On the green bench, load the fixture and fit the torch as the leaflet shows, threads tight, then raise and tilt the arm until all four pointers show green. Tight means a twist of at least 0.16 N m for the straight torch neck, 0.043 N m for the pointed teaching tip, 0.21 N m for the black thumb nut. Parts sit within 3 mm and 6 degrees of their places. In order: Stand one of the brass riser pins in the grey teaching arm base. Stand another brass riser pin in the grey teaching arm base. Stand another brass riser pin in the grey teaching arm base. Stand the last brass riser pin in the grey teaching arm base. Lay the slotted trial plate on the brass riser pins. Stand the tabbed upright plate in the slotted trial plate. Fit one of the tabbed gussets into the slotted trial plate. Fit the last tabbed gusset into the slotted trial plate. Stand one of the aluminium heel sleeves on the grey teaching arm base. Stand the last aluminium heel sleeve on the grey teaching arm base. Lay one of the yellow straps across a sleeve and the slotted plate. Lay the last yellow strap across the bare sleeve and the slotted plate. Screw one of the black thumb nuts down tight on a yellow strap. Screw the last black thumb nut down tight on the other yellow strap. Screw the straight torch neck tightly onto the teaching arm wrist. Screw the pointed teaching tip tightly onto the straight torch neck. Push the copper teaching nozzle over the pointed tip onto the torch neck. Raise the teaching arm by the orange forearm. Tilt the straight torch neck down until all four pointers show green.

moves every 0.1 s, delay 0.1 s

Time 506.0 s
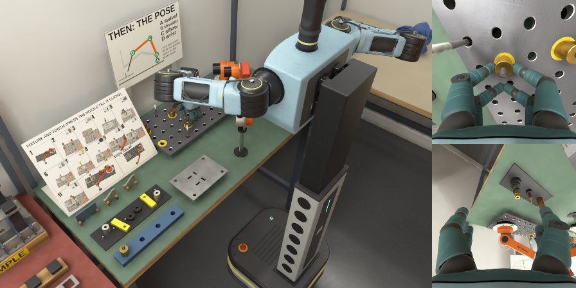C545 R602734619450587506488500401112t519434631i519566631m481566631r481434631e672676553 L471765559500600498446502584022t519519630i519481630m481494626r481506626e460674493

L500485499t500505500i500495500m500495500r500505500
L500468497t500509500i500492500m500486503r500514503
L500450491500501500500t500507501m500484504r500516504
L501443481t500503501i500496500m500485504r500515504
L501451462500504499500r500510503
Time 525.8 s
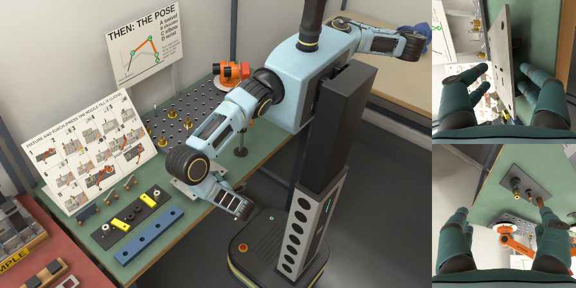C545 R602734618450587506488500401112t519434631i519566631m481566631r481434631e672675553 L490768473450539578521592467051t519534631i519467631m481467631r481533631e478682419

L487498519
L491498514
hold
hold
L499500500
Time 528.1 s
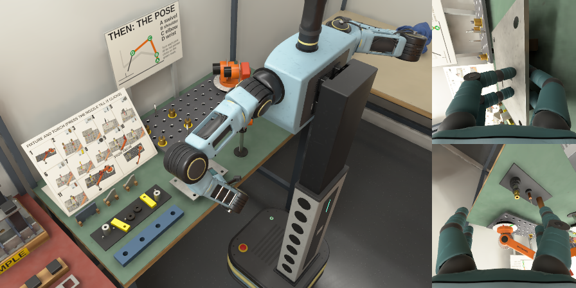C545 R602734618450587506488500401112t519434631i519566631m481566631r481434631e672675553 L486767479450539578520592467007t519534631i519511614m481511613r481533631e477681419

Lt500485501i500505493m500505493r500493502
Lt500484500i500507491m500507491r500493501
Lt500484498r500492500
Lt500482497i500507493r500490500
L500501500500499499500i500506494m500506494
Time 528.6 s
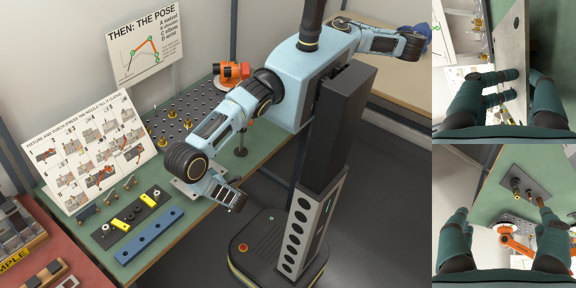C545 R602734618450587506488500401112t519434631i519566631m481566631r481434631e672675553 L486767479450539578520592467000t519523633i519513610m481513610r481526632e477681419

Lr500491500
Lr500489499
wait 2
L499496501
L499493501
L499489501
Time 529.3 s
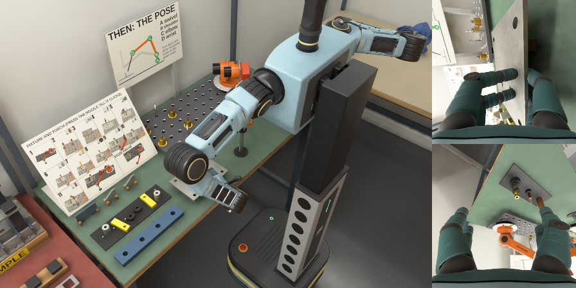C545 R602734618450587506488500401112t519434631i519566631m481566631r481434631e672675553 L486767479450539577521592467000t519522634i519511611m481512611r481523634e477681419

L500489501
L500491500
hold
hold
hold
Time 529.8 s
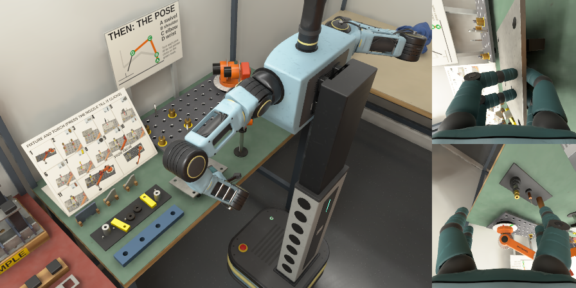C545 R601734618451587506488500401112t519434631i519566631m481566631r481434631e672675553 L485764479450540577521592467000t519523635i519511611m481513610r481525634e477678418

Li500506492m500505493r500495498
Lt500475491i500508490m500507491r500486497
hold
Lm500505493r500485497
L501498500m500505494
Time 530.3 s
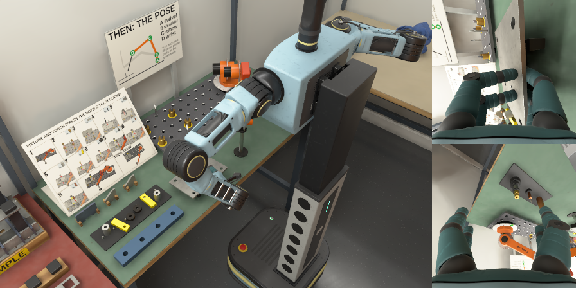C545 R601734618451587506488500401112t519434631i519566631m481566631r481434631e672675553 L485764479450540577521592467000t519522634i519511610m481514608r481526634e477678418

Lm500505495
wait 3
L498486505501501505500
L495475511502501510500
L492468524502501511500
L490466534502501509500
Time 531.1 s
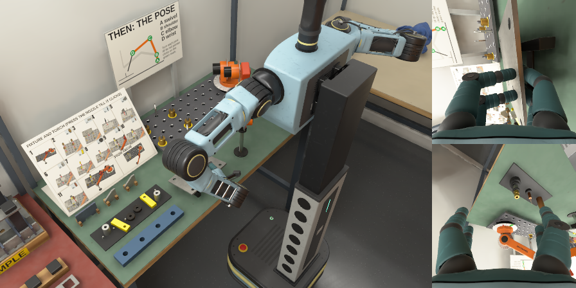C545 R601734618451587506488500401112t519434631i519566631m481566631r481434631e672675553 L484760481448536578516593467000t519522634i519510611m481514607r481527635e478676417

L489471543502501506500
L489475548
L489480550
L489481550
L488482550
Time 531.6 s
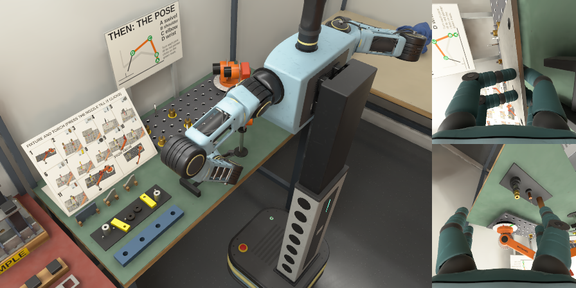C545 R601734618451587506488500401112t519434631i519566631m481566631r481434631e672675553 L479749500447532578510594468000t519522634i519510611m481515607r481527635e477674418

L486483550
L482486549
L478489547
L474492545m500505494
L470494543
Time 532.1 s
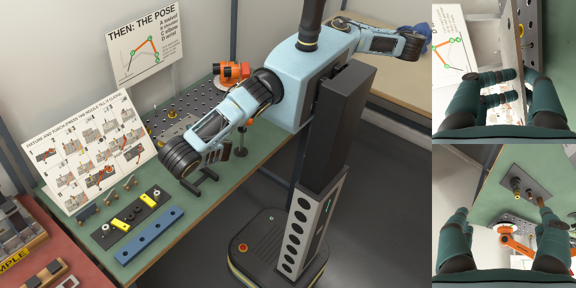C545 R601734618451587506488500401112t519434631i519566631m481566631r481434631e672675553 L471745521447532578510594468000t519522634i519510611m481515607r481528635e473680423

L468496542m500505493e487514524
L467497541e487513525
L468498539m500505493
L470501536
L475506529
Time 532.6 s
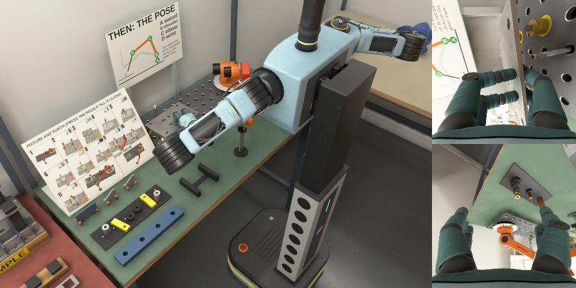C545 R601734619451587506488500401112t519434631i519566631m481566631r481434631e672675553 L457745539447532578510594468000t519522634i519510611m481515605r481528635e468687432

L481511523
L489514513
L495515506
L499510501
L501504499
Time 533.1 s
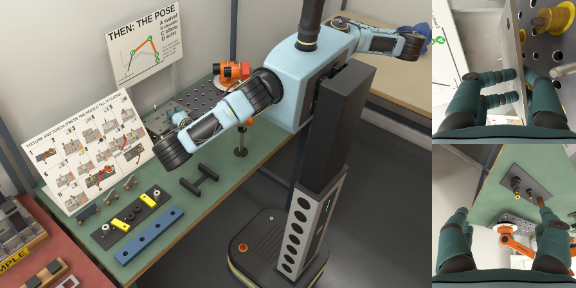C545 R601734619451587506488500401112t519434631i519566631m481566631r481434631e672675553 L450751547447532578510594468000t519522634i519510611m481516605r481528635e466692440

L502499499
hold
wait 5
L502496498
hold
L502496498
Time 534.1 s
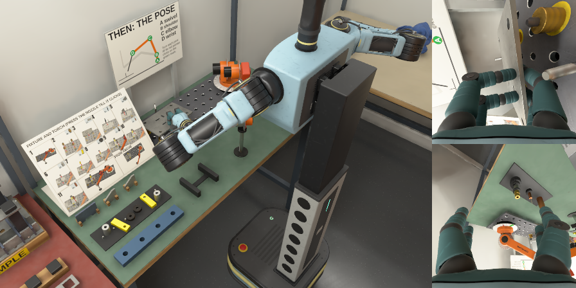C545 R601734619451587506488500401112t519434631i519566631m481566631r481434631e672675553 L450752547447532578510594468000t519522634i519510611m481516605r481528635e467693440

hold
hold
L502500500501500503500
L502504501501500505500
L502507502
L501508501501499504500
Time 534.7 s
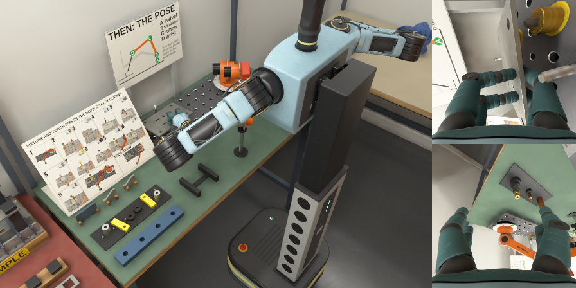C545 R601734619451587506488500401112t519434631i519566631m481566631r481434631e672675553 L451753547446531578507595468000t519522634i519510611m481516605r481528635e467694441

L501507500
L501507499
L501507498500500499500
L501507499500500497500
L500506499500500495500
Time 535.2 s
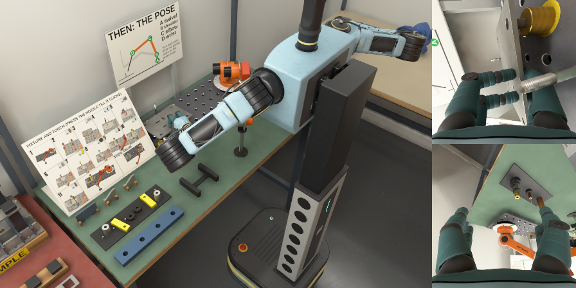C545 R601734618451587506488500401112t519434631i519566631m481566631r481434631e672675553 L451756547445530578507595469000t519521634i519509611m481516604r481528635e467697443

L500504499499500494500i500511490m500504494
L500504500499500493500t499479492
L500504500499500493500
L500505499499500493500m500505496r500485497
L500507499498499494500m500505496
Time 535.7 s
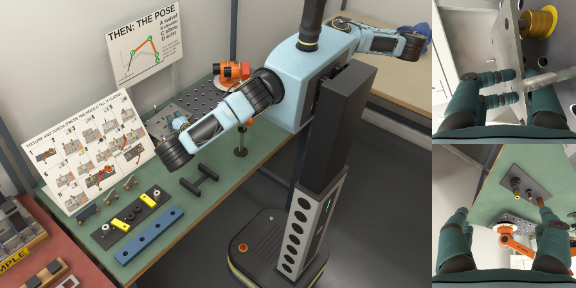C545 R602734618450587506488500401112t519434631i519566631m481566631r481434631e672675553 L450758548449535578516593468000t519519634i519508610m481515603r481525634e467696442

hold
hold
hold
hold
L501506499500500500500
hold
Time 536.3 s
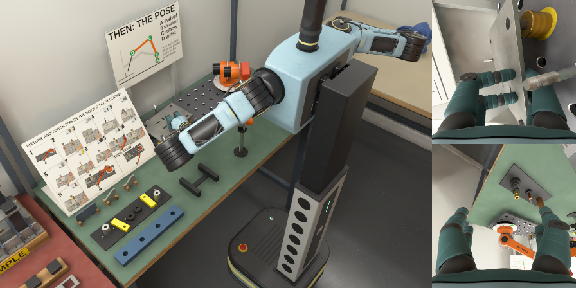C545 R602734618450587506488500401112t519434631i519566631m481566631r481434631e672675553 L450758547450538578520592467000t519518633i519508610m481514603r481524634e467695442

hold
hold
L502501500501500509500
L503495500502500516500
L503489500502500516500
L502484500r500485497
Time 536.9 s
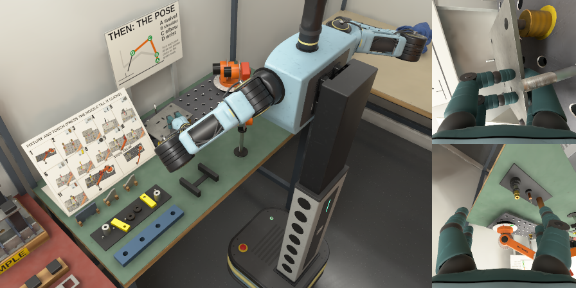C545 R602734618450587506488500401112t519434631i519566631m481566631r481434631e672675553 L450758547448534578513594468000t519518633i519508610m481515603r481525635e467696442

L502480500
L502479499
L502484498
hold
hold
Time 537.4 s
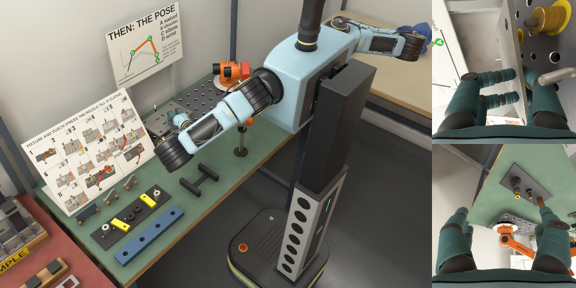C545 R601734619451587506488500401112t519434631i519566631m481566631r481434631e672675553 L451752547445530578506595469000t519521634i519509610m481516604r481528635e467695441

hold
hold
L502497499
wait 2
L501497499501500502500
L501497499
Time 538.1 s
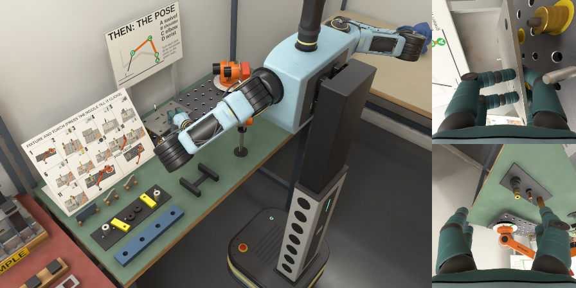C545 R601734619451587506488500401112t519434631i519566631m481566631r481434631e672675553 L451751548445529578506595469000t519521634i519509610m481516604r481528635e467695441

hold
hold
L502501499500500501500
L501504500499501501500
L501508500498501501500
L501508500
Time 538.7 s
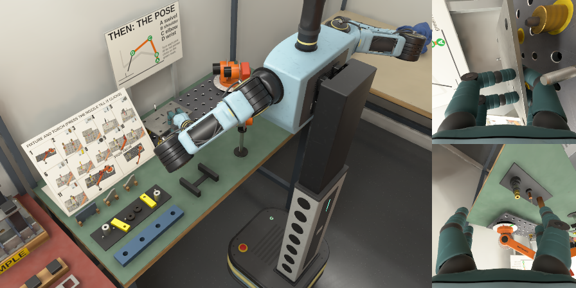C545 R601734619451587506488500401112t519434631i519566631m481566631r481434631e672675553 L451752548445529578505595468000t519521634i519509610m481516604r481528635e467695441

L501508499
L502508498
L501508498500500500500
L501507498500500498500
L500508498500500495500
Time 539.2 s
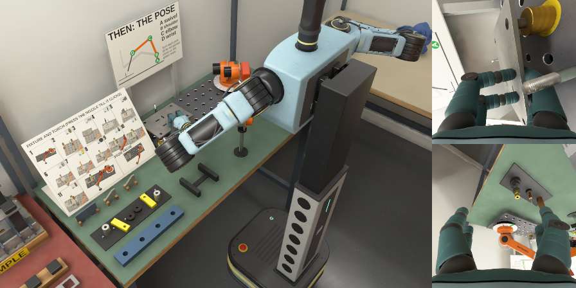C545 R601734618450587506488500401112t519434631i519566631m481566631r481434631e672675553 L451756548445530578504594467000t519520634i519509610m481516604r481527635e467697443

L500508499500500493500
L500509499500500491500r500486497
L500510499500500491500r500488497
L500511498501500491500
L500513498501500492500r500488497
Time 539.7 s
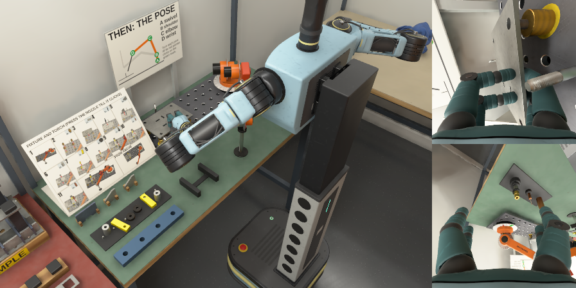C545 R602734618450587506488500401112t519434631i519566631m481566631r481434631e672675553 L450756548448535578513593467000t518519634i519508610m481513603r481523635e467696442

Lr500488497
hold
L500512499
hold
hold
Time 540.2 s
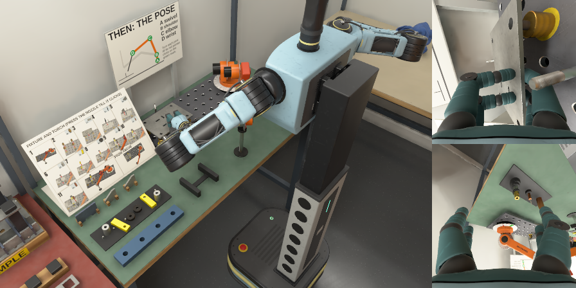C545 R602734618450586506488500401112t519434631i519566631m481566631r481434631e672675553 L450757548450538578519592467000t518518634i519508611m481511603r481520634e467695442

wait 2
L501512499500500507500
L502511499500501514500
L502507499500501514500
L501502500
L500497500
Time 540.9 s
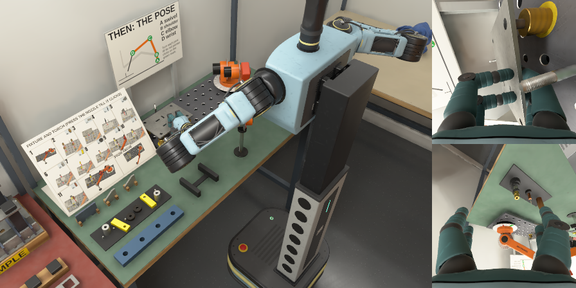C545 R602734618450587506488500401112t519434631i519566631m481566631r481434631e672675553 L451756548446532578507594466000t519517633i519506611m481512604r481522635e467697443

L500494500501500501500
L500493499r500485496
Li500512491m500506496
hold
hold
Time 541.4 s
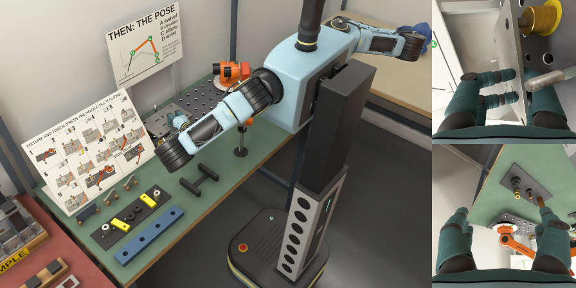C545 R601734619451587506488500401112t519434631i519566631m481566631r481434631e672676553 L450755548446532578507594466000t519520634i519509610m481515604r481526635e467696442

hold
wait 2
L501500498499500499500
L502503498498499497500
L502506497497499496500
L502507497497499496500
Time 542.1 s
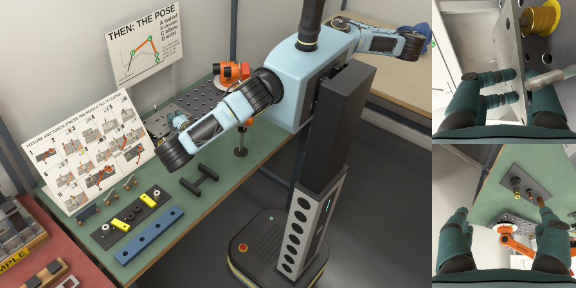C545 R601734619451587506488500401112t519434631i519566631m481566631r481434631e672675553 L450756548447534578509593465000t519520634i519509610m481515604r481526635e467696442

L502511497
L502514497498500498500e499503505
L502516498500500498500
L500511500501500498500
L502507497502500495500
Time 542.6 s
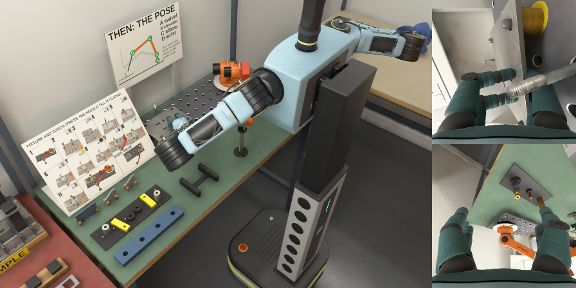C545 R601734619451587506488500401112t519434631i519566631m481566631r481434631e672676553 L450760548447537577512592464000t518519634i519509611m481514604r481524635e467697443

L502509497502500493500r500485497
L501511497502500492500r500487497
L501513497502500493500
L502513498502500494500
L502513498
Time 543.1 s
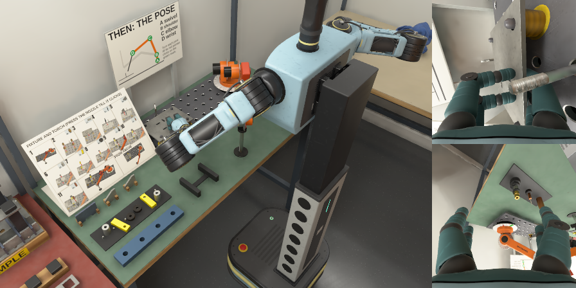C545 R602734618450587506488500401112t519434631i519566631m481566631r481434631e672675553 L450760547450538577519592467000t518518633i519508612m481511604r481520634e467696443

Lr500490497
Lr500489497
L502512499501501498500r500488497
hold
Lr500488496
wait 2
L501514499500501497500t500490497i500507495m500505498r500494498
Lt500501500i500500501m500500501r500500501
Lt500503500i500498501m500499501r500503500
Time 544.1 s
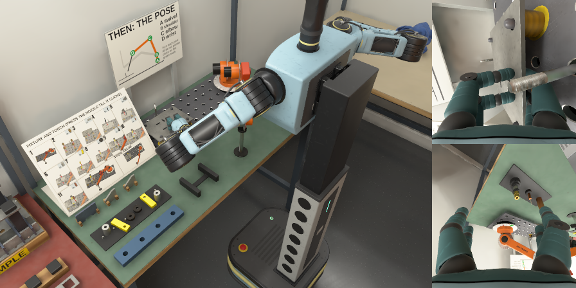C545 R602734618450587506488500401112t519434631i519566631m481566631r481434631e672676553 L450761547450539577521592467000t518517633i519507612m481509604r481518634e467696443

Lt500505500i500498501m500498501r500506500
L499511502501500499500t500512499i500488507m500489511r500513498
L500509501t500516498i500469513m500466522r500517497
L505508493t500512498i500458515m500455523r500512498
L511506482t501508498i500462511m500458516r500508498
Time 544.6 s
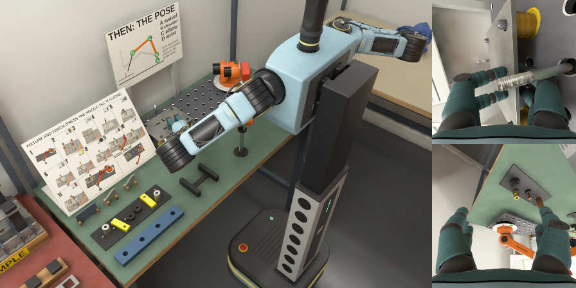C545 R602734618450587506488500401112t519434631i519566631m481566631r481434631e672676553 L451763547451540578522592466017t518527633i519493620m481496615r481527633e467697443

L519506470t501507499i500485505m500482506
L523503461t501507499i500500502m500500502r500507499
L524494453501500500500t500507499i500506500m500507500r500508498
L521483447500500499500t500507499m500506500
L504479444497501496500i500502500r500506499
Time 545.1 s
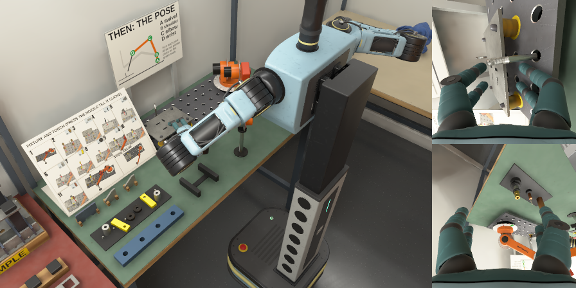C545 R602734619450587506488500401112t519434631i519566631m481566631r481434631e672676553 L458762536452542577523591465051t519533631i519465631m481464631r481532631e469692435

L486481442493503492500t500499500r500499500
L469486442489504489500t500497501r500497501
L460490442488505487500t500496501
L457492444487505487500
L457493447488504487500
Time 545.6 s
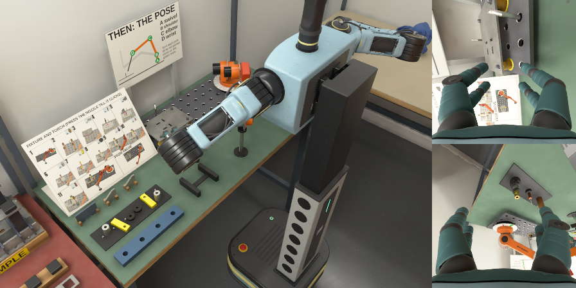C545 R602734618450587506488500401112t519434631i519566631m481566631r481434631e672676553 L452755512460554574531584455051t519534631i519467631m481467631r481534631e475669419

Re499500500 L463495453488503490500e526488479
L472498463490501492500e525506480
L480500471492500493500
L484499478494500494500
L485499480495501494500
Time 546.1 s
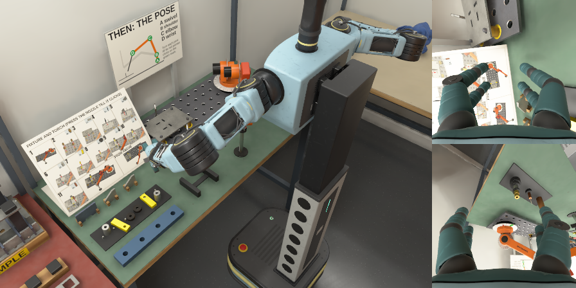C545 R601734618450587506488500401112t519434631i519566631m481566631r481434631e672675553 L438753494472570566541570442050t519533631i519467631m481467631r481533631e485663411

L481499475493501494500
L473499463489500491500
L466500451485499488500
L462502444481497485500
L462505441479494484500
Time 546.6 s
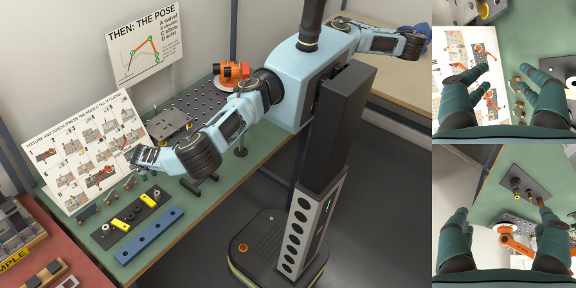C545 R602734618450587506488500401112t519434631i519566631m481566631r481434631e672675553 L429753480482581556548557433050t519533631i519467631m481467631r481533631e486664410

L464508440475491485500
L467510440473489487500
L471512442471487488500
L475513446472487491500
L481512456476488493500
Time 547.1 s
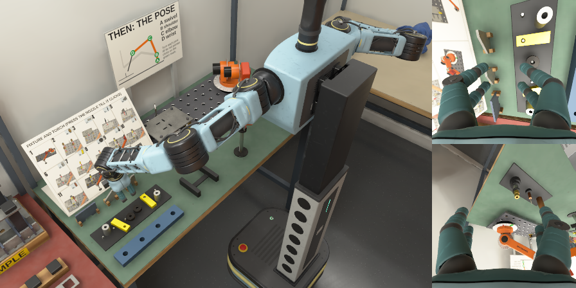C545 R601734618450587506488500401112t519434631i519566631m481566631r481434631e672675553 L414757454497597524565520427050t519533631i519467631m481467631r481533631e478666416

L487510469482491496500
L493505483
L497502493494498500500
hold
hold
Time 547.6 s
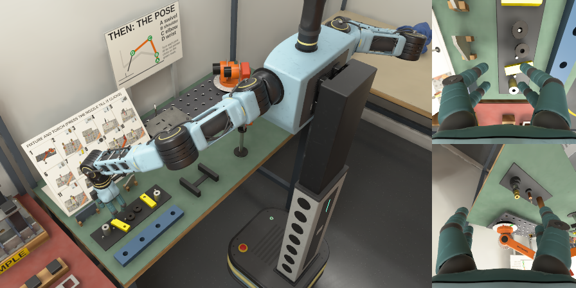C545 R601734618451587506488500401112t519434631i519566631m481566631r481434631e672675553 L409760441503600501574499433050t519533631i519467631m481467631r481533631e472670422

hold
hold
hold
L500501501
L500502501
hold
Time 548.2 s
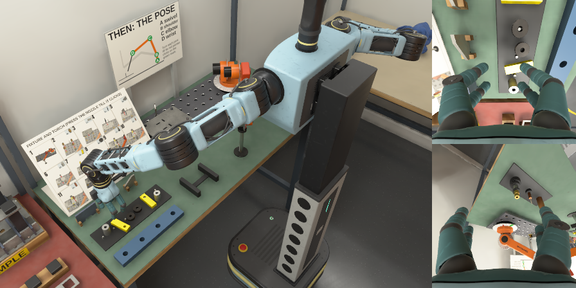C545 R601734618451587506488500401112t519434631i519566631m481566631r481434631e672675553 L408761441502600500574498433050t519533631i519467631m481467631r481533631e472670422

hold
hold
L502489500500500502500
L503481500
L503482500500500502500
L502489500
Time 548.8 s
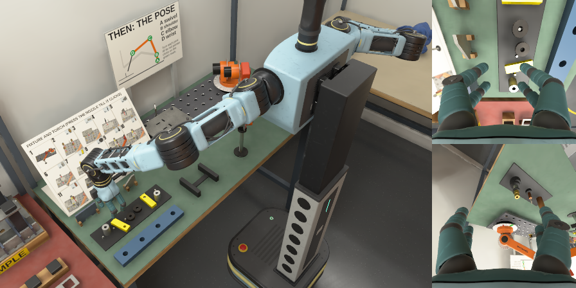C545 R601734618451587506488500401112t519434631i519566631m481566631r481434631e672675553 L409758441501600500574499433050t519533631i519467631m481467631r481533631e473669421

hold
L500499500
hold
hold
B503503500
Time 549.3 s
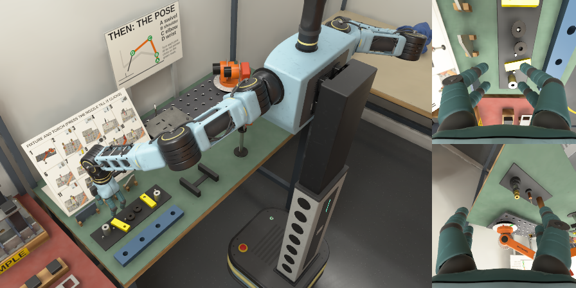C545 R601734618451587506488500401112t519434631i519566631m481566631r481434631e672675553 L409756441500600500574500433050t519533631i519467631m481467631r481533631e474668420

B513510500
B526520500
B536527500
B538530500
B534527501
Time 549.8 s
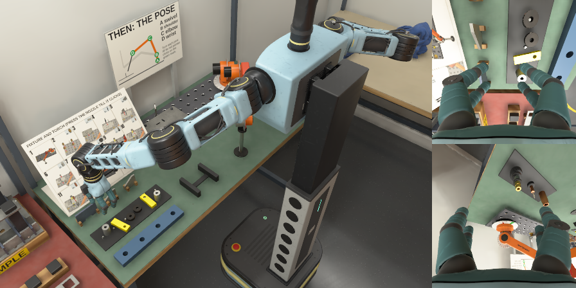C545 R591734619450586506488500401112t519434631i519566631m481566631r481434631e660675554 L398755442499600500574500433050t519533631i519467631m481467631r481533631e462668421

B523519501
B510508500
hold
hold
hold
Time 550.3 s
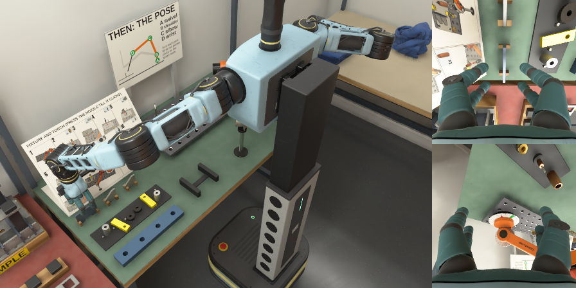C545 R576734620451587506488500401112t519434631i519566631m481566631r481434631e647675554 L384756443500600500574500433050t519533631i519467631m481467631r481533631e450668421

L496503501500500500500
hold
hold
hold
L503498500
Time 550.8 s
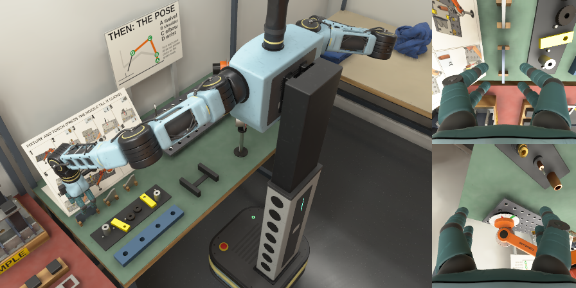C545 R576734620451587506488500401112t519434631i519566631m481566631r481434631e647675555 L384756443500600500574500433050t519533631i519467631m481467631r481533631e450668421

hold
hold
hold
Lt500493500i500507500m500507500r500493500
L501501500t500488500i500512500m500512500r500488500
